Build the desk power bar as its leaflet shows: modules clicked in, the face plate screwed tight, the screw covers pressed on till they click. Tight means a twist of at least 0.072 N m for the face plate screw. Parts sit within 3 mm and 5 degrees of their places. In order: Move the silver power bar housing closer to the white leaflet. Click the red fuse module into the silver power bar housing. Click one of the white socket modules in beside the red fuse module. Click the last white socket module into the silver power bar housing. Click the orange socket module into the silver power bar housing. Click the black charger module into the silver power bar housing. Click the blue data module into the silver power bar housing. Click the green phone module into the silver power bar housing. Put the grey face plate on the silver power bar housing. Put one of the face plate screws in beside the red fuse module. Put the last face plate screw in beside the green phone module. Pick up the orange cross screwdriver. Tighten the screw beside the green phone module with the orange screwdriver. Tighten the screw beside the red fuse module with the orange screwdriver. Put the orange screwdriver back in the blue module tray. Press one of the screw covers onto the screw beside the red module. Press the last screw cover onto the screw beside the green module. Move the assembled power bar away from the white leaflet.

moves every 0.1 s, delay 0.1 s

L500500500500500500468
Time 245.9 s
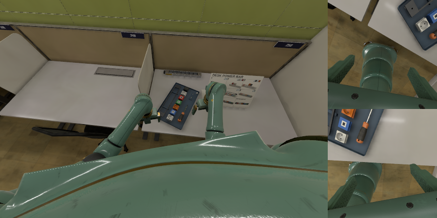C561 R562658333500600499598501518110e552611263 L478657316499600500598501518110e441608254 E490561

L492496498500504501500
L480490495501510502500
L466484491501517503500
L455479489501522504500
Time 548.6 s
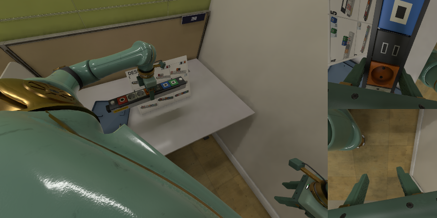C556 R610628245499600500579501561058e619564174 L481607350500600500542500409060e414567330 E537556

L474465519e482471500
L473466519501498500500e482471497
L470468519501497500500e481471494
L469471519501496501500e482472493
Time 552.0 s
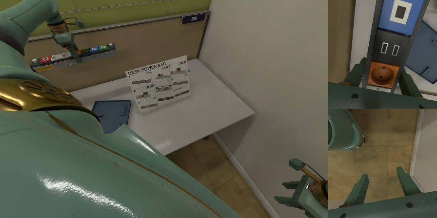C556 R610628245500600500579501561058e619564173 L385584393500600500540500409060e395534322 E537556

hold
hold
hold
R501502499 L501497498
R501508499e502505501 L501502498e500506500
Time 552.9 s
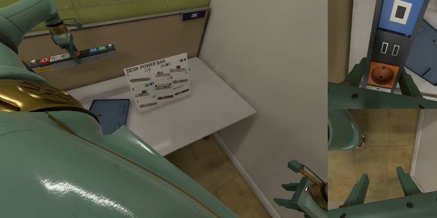C556 R609628243500600499579501561058e619562172 L384585392500600500540500408060e394531320 E537556

R501525499e503520502 L501519498e501512500
R501523499e503520502 L501516498e500512500
R500520498500500501500e503518501 L500514498e500511500
R500520498e503518501 L500515498e501511500
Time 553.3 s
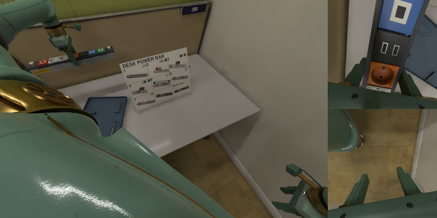C556 R607630241499600499579501561058e619561170 L382586389500600499540499408060e392528318 E537556

R501521499500500500500e503519502 L500516498e501512500
R501520499e504518502 L500514498e501512500
R500520499e504517501 L501513498e501512500
R500520499e504518501 L501514497e502512500
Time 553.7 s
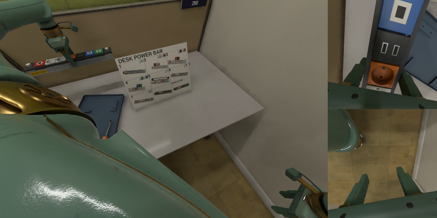C556 R605630238499600499579501561058e618560168 L380586386500600499540499408060e391524315 E537556

R501521499e504519501 L500515498e502512500
R501521499e504519501 L500516498e502514501
R500522499e504519501 L500516499e502514501
R500521499e504518501 L500514498e502513501
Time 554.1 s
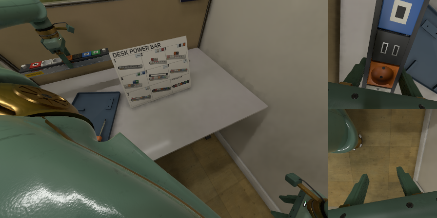C556 R602629235499600499579501561058e617559165 L377586383500600499540499408060e389521312 E537556

R500519499e504517501 L500513498e502512500
R501516499e504515501 L500511498e502511500
R501512499e504512500 L500507498e502510499
R500507499e503508500 L499501498e501506498
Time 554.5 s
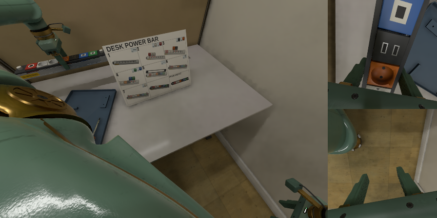C556 R600628231499600499579501561058e616557162 L375585380500600499540499408060e388518309 E537556

R500502498501500500500e502502499 L500496498e500503498
Le501499499
R500500499500500500500 L500495498501500500500
hold
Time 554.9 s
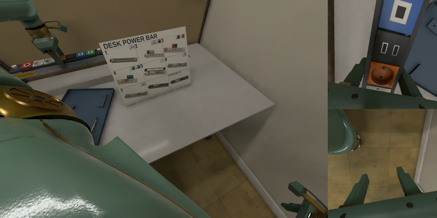C556 R599626230499600500579501561058e616556161 L374583378499600499540500408060e387518308 E537556

R500501499
L501496499
L500502502
L499509507
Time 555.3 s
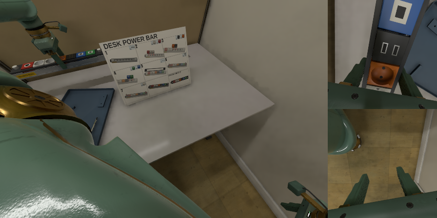C556 R599627230499600500579501561058e616556161 L374584379500600500540500408060e387518308 E537556

L498518511
L498524513
L498526512
L499525509500499500500
